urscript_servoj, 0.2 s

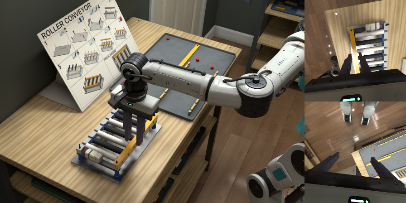R joints 115 4 -91 75 114 -97 72, 439 33 1103, 0 0 -100, 0 100 0, 128. L joints 99 113 -100 78 87 -88 -92, 188 719 895, 0 0 -100, 85 53 0, 28. Torso joints 359. Base. Camera -530 1118 1732, 65 -41 -64, -51 -86 4
servoj([2.0152, 0.0729, -1.5936, 1.3089, 1.9983, -1.6925, 1.2574]) # right
rq_move(0) # right
servoj([1.7358, 1.9674, -1.7391, 1.3665, 1.5139, -1.5415, -1.6118]) # left
rq_move(200) # left
set_torso([0.359])
set_base([0.000, 0.000, 0.0000])

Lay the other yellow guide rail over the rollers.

servoj([1.7258, 1.9620, -1.6835, 1.4308, 1.5101, -1.5913, -1.5458]) # left
set_base([0.000, 0.000, 0.0001])
